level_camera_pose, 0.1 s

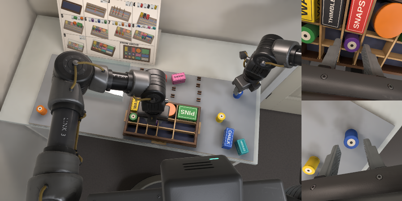R 352 1034 440, 0 100 0, 87 0 49, 44. L -1 1043 318, 0 100 0, 98 0 -18, 40. Base. Camera 1113, -1 93 36, 100 1 0
R588758360500600500587500549044 L500761330500600500598500482040 B500500500

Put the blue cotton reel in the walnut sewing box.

L500756330500600500598500482040
